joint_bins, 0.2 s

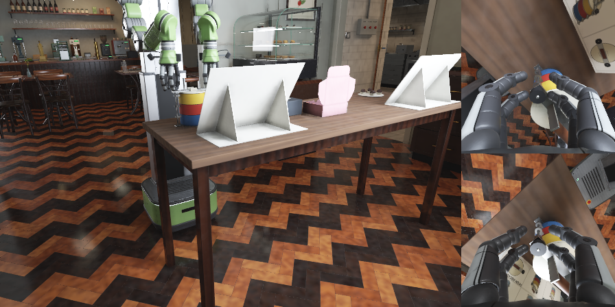R joints -2 9 45 55 125 140 -16, 567 -181 993, 0 -1 -100, -80 59 0, 34, tips 18 -25 147, 18 25 147, -18 25 147, -18 -25 147. L joints -21 24 36 44 133 130 -62, 585 3 992, 0 0 -100, 80 -59 0, 34, tips 18 25 147, 18 -25 147, -18 -24 146, -18 25 146. Torso joints 828. Base. Camera 1823 -597 1160, -82 46 -34, 49 87 -2

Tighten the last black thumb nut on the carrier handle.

129 130 136 111 137 117 46 68 128 128 128 128 128 128 128 128 128 128 128 128 128 125 122 143 120 139 209 69 128 128 128 128 128 128 128 128 128 128 128 128 128 128 128 128
